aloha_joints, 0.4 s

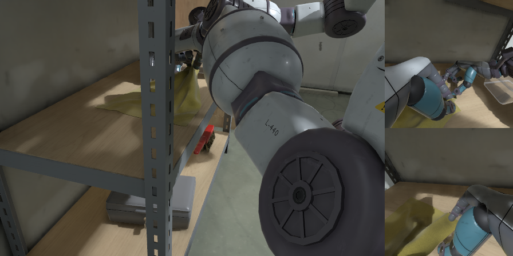R joints 43 43 -11 89 88 -53 -3, 687 -316 470, -15 66 -74, 98 17 -5, 35, tips 22 20 153, 21 95 155, 8 55 92. L joints 57 14 -62 112 -1 -57 84, 571 -262 548, 1 -68 -74, -100 3 -5, 0, tips 22 -47 153, 25 -68 155, 9 -55 82. Torso joints 228. Camera 359 517 757, 22 -86 -45, -96 -27 4
[1.001, 0.252, -1.080, 1.960, -0.016, -0.987, 1.461, 0.00, 0.022, -0.047, 0.153, 0.025, -0.068, 0.155, 0.009, -0.055, 0.082, 0.748, 0.752, -0.200, 1.558, 1.529, -0.930, -0.058, 0.30, 0.022, 0.020, 0.153, 0.021, 0.095, 0.155, 0.008, 0.055, 0.092, 0.228]

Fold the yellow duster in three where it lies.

[1.004, 0.255, -1.087, 1.961, -0.014, -0.985, 1.464, 0.00, 0.022, -0.052, 0.152, 0.026, -0.062, 0.153, 0.009, -0.055, 0.082, 0.752, 0.752, -0.209, 1.550, 1.520, -0.934, -0.049, 0.31, 0.021, 0.020, 0.153, 0.019, 0.098, 0.154, 0.008, 0.054, 0.092, 0.228]
